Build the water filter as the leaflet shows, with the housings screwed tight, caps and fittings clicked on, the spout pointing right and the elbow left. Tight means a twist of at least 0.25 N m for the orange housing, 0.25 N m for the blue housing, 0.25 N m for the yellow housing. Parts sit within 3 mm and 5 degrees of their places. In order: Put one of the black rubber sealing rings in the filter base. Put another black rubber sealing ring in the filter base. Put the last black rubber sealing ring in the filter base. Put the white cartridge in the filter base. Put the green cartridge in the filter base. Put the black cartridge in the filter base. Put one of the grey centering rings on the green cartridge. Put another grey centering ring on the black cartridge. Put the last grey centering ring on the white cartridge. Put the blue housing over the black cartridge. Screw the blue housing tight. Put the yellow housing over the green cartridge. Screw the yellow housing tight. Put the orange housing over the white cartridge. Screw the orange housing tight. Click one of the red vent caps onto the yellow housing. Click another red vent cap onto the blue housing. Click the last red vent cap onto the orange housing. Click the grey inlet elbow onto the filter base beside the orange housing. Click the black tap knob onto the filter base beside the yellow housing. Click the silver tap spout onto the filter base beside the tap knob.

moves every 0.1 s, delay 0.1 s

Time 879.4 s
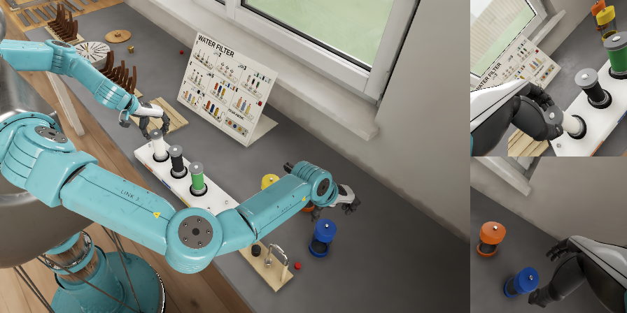C547 R563685379499600500594501534077t515501624i523593625m507593626e483629327 L434695465499600501418499442038t515481625i524428625m506427626e358645499

hold
L500500500t500491499i500503500m500505499
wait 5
Lt500495499i500502499m500503499
Lt500499500i500501500m500501500
Lt500501500i500499500m500499500
Lt500501500i500498500m500498500
Lt500502500i500497500m500498500
Lt500502500i500497500m500497500
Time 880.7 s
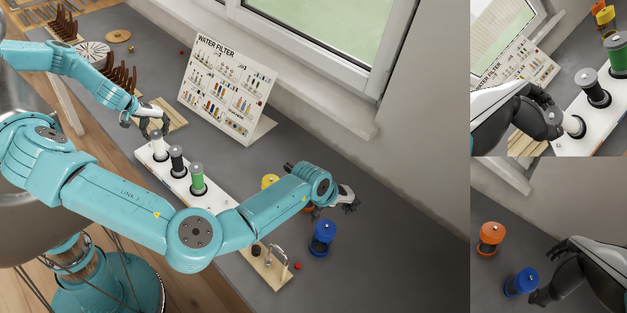C547 R563685379499600500594501534077t515501624i523593625m507593626e483629327 L434695465499600501418499442041t515482625i525427626m506426626e358645499

Lt500506500i500493500m500493500
Lt500510500i499489500m500490500
Lt500507500
hold
Li500499500
